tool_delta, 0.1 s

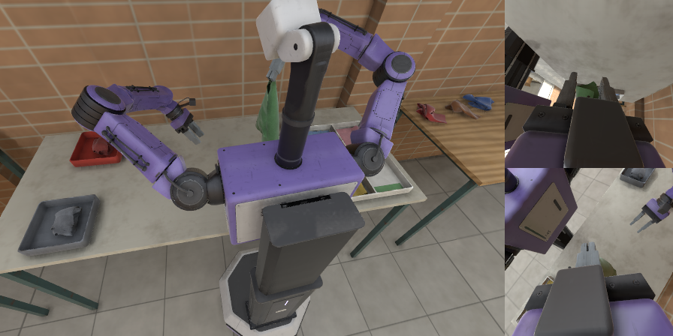R 76 384 731, -43 68 -59, -81 0 59, 2. L -209 674 741, 58 81 -14, 11 9 99, 44. Base. Camera 1667, 2 76 65, 100 -3 0

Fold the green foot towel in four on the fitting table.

R500500500500500500498 L478499504499480502500 B500500500
